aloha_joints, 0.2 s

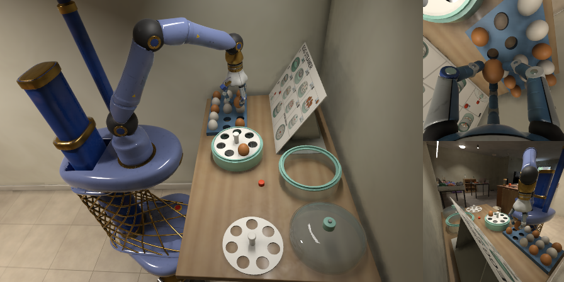R joints -16 27 23 94 -12 61 -80, 462 260 122, 0 0 -100, -53 85 0, 38, tips 0 -27 146, 23 13 146, -23 13 146. Torso joints 455. Base. Camera 582 -702 780, -20 71 -67, 98 15 -13
[-0.272, 0.475, 0.403, 1.645, -0.208, 1.059, -1.389, 0.27, 0.000, -0.027, 0.146, 0.023, 0.013, 0.146, -0.023, 0.013, 0.146, 0.455, 0.000, 0.000, 0.000]

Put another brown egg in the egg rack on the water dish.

[-0.249, 0.433, 0.413, 1.616, -0.188, 1.129, -1.417, 0.16, 0.000, -0.022, 0.144, 0.017, 0.010, 0.144, -0.016, 0.009, 0.144, 0.455, 0.000, 0.000, 0.000]
